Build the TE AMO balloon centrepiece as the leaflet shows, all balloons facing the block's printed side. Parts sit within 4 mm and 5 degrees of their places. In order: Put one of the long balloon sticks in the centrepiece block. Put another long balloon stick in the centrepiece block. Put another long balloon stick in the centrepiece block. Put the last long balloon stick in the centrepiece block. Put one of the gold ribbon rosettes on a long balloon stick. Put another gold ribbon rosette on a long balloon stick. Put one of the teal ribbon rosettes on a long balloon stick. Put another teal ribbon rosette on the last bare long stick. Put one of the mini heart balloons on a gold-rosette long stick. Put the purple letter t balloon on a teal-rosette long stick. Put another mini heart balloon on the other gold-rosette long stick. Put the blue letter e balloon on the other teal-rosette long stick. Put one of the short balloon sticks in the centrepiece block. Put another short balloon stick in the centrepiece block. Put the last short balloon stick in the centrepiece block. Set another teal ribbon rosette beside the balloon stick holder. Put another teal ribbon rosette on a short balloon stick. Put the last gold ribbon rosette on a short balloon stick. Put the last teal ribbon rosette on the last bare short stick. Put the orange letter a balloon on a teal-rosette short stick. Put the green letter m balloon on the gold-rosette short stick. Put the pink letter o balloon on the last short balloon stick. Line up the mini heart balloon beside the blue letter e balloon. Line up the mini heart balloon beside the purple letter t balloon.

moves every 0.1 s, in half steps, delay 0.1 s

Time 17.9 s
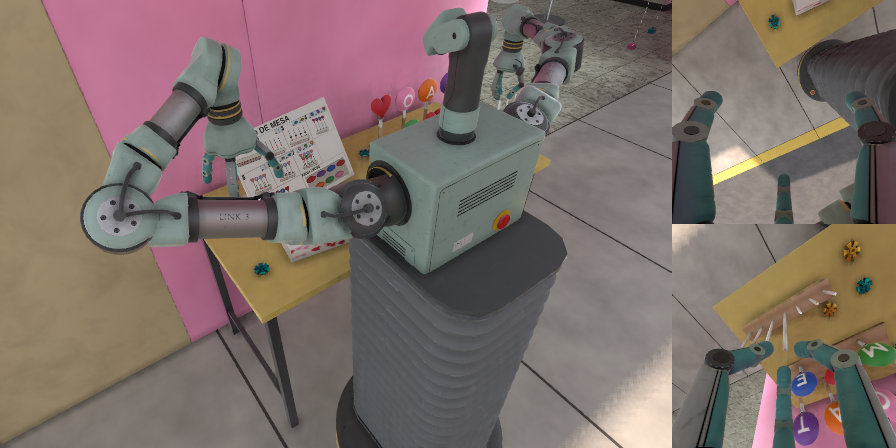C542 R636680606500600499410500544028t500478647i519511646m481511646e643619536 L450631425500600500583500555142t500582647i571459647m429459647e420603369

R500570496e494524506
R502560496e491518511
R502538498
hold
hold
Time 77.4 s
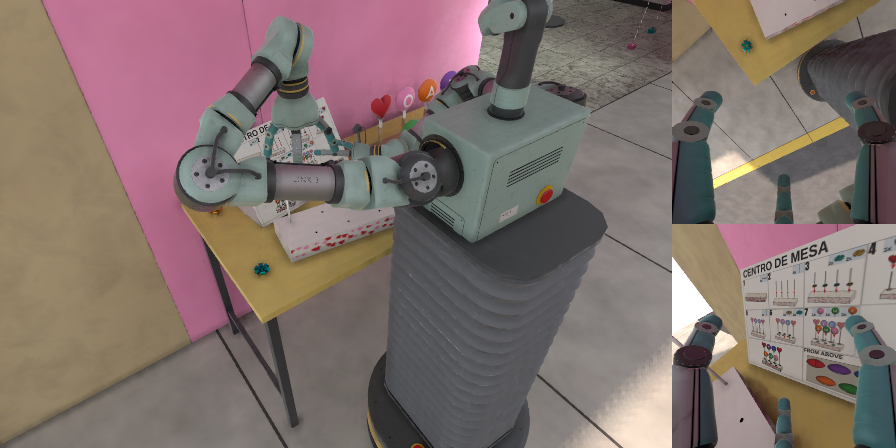C542 R489705560406522524532576556142t500418647i570541647m429541647e596649563 L477632447500600500585500553142t500582647i571459647m429459647e447603392

R596474564408554496500e576440527
R589468550408556500500e568438522
R581466537410558504500e553444515
R570468526416560505500e539448509
R565474514420562503500e528452506
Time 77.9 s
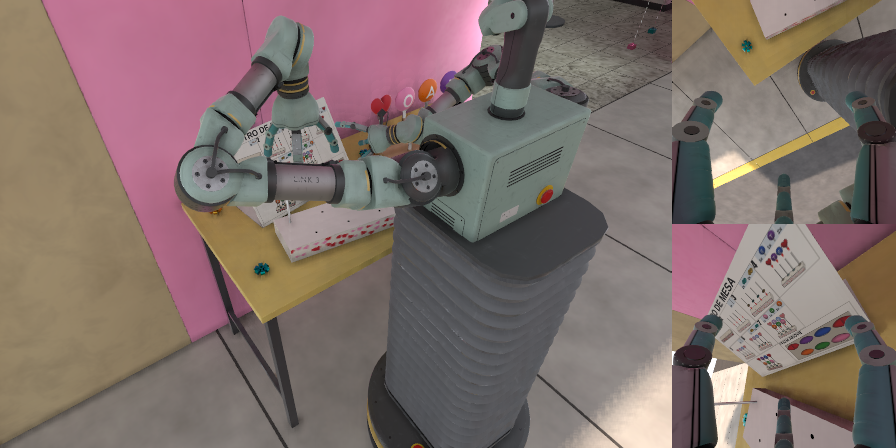C542 R507700572418543537540590485142t500418647i571541647m429541647e611637568 L477632447500600500585500553142t500582647i571459647m429459647e447603392

R564480504422564501500e520450505
R570486495424566499500e520452503 Le500498504
R573488485428566499500e518452501
R577490477430566497500
R580492467433564492500
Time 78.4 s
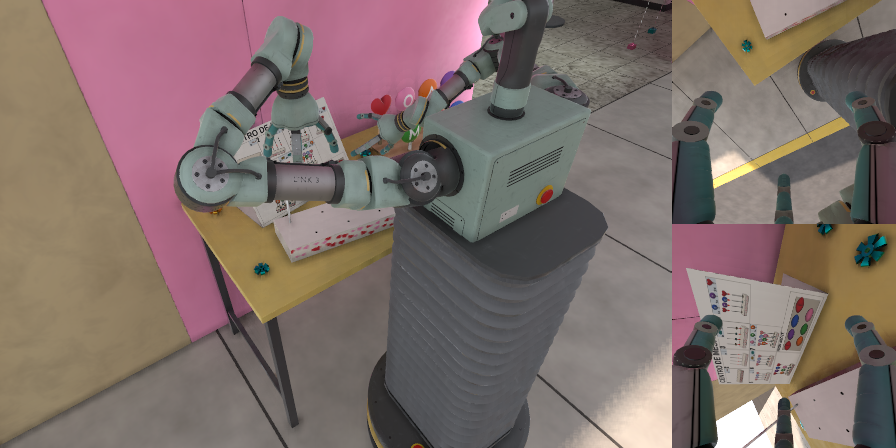C542 R521697572435564542517566427142t500418647i571541647m429541647e617627569 L477632447500600500585500553142t500582647i571459647m429459647e447603392

R583492458435562490500
R585490450439562488500
R587490444443560486500
R586488440449558483500e518460497
R586486438453554481500e520464497
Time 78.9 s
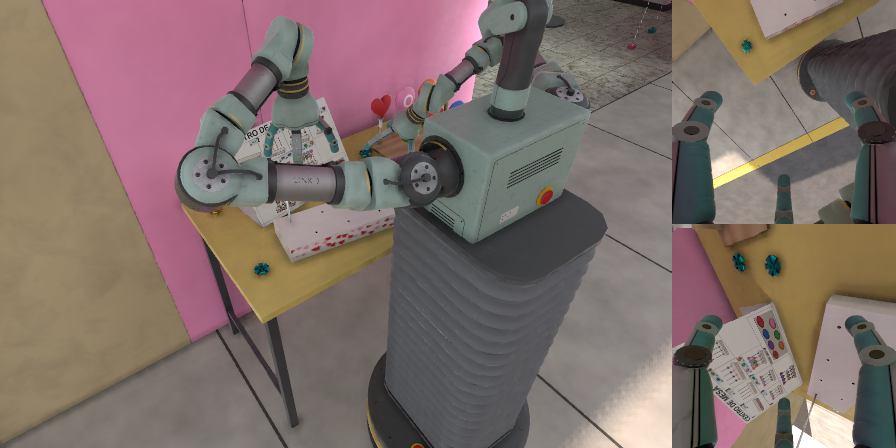C542 R540697561459586532478525406142t500418647i571541647m429541647e623617568 L477632447500600500585500553142t500582647i571459647m429459647e447603392

R584484434457550481500e518468495
R582484435461548479500e520468497
R580484435463544478500e518472495
R576480439467542478500e514474493
R572480441470538478500e516476495
